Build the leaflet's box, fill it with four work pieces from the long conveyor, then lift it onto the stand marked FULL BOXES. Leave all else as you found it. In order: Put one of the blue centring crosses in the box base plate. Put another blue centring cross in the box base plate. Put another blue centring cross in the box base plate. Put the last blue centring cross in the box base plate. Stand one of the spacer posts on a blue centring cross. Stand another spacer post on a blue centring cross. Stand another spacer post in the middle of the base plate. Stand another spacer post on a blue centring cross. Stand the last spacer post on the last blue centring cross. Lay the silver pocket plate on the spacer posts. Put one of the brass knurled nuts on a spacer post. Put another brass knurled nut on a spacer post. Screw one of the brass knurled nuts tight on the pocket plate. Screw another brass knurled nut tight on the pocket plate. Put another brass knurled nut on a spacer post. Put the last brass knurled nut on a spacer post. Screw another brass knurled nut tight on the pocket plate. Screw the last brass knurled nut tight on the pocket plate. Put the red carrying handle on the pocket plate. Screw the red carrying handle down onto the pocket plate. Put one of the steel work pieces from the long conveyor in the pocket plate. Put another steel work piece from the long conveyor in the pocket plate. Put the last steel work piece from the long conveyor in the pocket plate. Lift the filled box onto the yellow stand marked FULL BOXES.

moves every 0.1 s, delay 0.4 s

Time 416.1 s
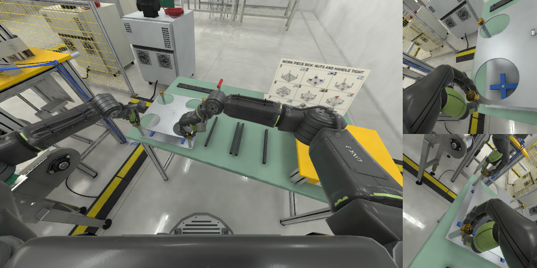C552 R485621346499600499407499537017t514532624i524564626m506563625r491540563l479539557e578569311 L418621365499600501515501401019t516470624i523436625m506437625r490460565l479461559e379568278 E500552

R500497499500549500500r500501497l500500498 L501498500500537500500t501485496i499508498m500509497r500500497l500500498
R500497500500550500500t502509498i499494499m500496499r500500499e460507505 L501498500500539501500t500491498i499504499m500505498r500500499
R500497500500551499500t500501500i500499500m500499500r500500501l500500501 L501498499501543500500t500499500i500501500m499500500r500500501l500500501
R500497499501533499500t500499500i500502500m500502500 L501498499501529500500t499501500i500498500m500497500
R501498499501493499500t500498500i500505500m500504500 L501499499501494500500t499503500i500496500m500496500
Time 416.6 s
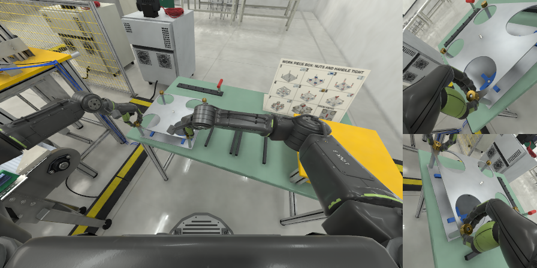C552 R485622346499600498462501592016t515532623i523564625m506562624r490540559l479539553e573575310 L418622365499600501444500417016t516469624i523438625m506438625r491460560l479460554e376564275 E500552

R502498499500463500500 L502498499500468500500t499503500m500496500
R503499499500452500500t501499499m500502500e539489498 L502498497500461500500t499502499m500497500
R502499499500450500500 L502498498500462500500i500498500m500497500r500500502l500500501
R501499499500451500500t501499500m500501500r500500502l500500502 L502499499500463499500t499501500l500500502
R500500499500453501500t500499501r500500503 L501499500500463499500r499500503l500501502
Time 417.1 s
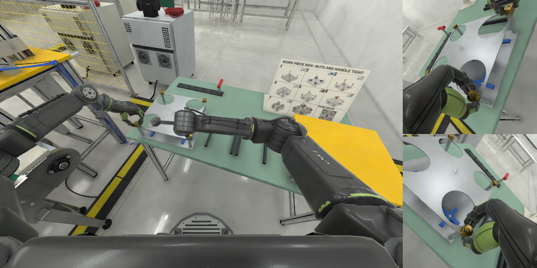C552 R485621346499600499491500600024t514528624i523567626m507565624r490540560l479539554e565578311 L418622365499600501427500432024t516473624i524434625m506435625r491460561l479460555e379566278 E500552

R501500499500456501500t500498501m500502501r500500503 L501499499500461500500i500499500m501499500l500501502e503508503
R501499500500458501500r499500503l500500502 L502499499500457500500m501500500r500500502l500500502
R501498500500459501500r500500502 L502499500500452500500
R500498499500459501500t500505500i500494500m500495500r500500503l501500503 L501498501500448500500t500495500i500505500m500505500r500499502l500500502
R501498499499459501500 L501498500500446500500
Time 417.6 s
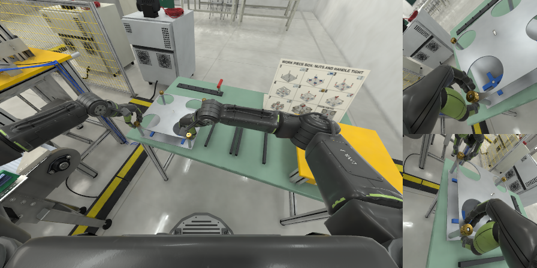C552 R485622346499600499423500563026t515527624i523568626m507567624r490540562l478539556e577573310 L418622365500600501481501402028t515474624i524432625m506432625r490460564l479461557e376564274 E500552

R500498499499465501500i500494500m500495500 L501499499500456501500i500505500m500505500
R501499499500495501500t501502499i500497499m500499499l500500501 L501499499500495501500t499500500i500501500m500501500
R502499498501527500500t501508498i499495498m500497498r500500498l500500499 L501499498499533501500t501490497i499504499m500505498r500500498l501500498
R502499498501540500500t501514495i499493497m500495497r500500497l500500497 L500499496499549501500t502480493i499508497m499509496r500500497e476486473
R501498499500540500500t502515495i498491497m499493497 L500498496500552500500t502479493i499509497m499510496r500500497l501499497
